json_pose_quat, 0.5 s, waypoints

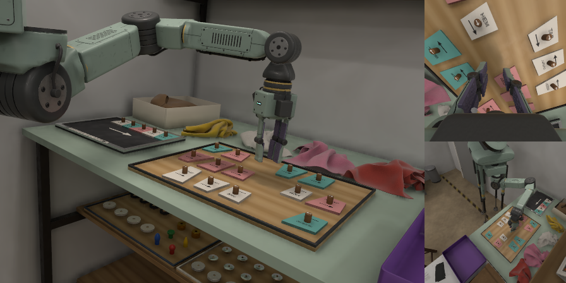R 730 -37 79, -1 1 -100, -100 1 1, 32. Base. Camera 248 -711 319, 43 86 -26, 90 -42 9
{"arm": {"position": [0.730, -0.037, 0.079], "rotation": [0.001, 0.702, -0.712, -0.004], "gripper": 0.032}, "base": [0.000, 0.000, 0.000]}

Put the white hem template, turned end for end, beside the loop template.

{"arm": {"position": [0.762, -0.123, 0.064], "rotation": [-0.001, 0.705, -0.709, 0.000]}}
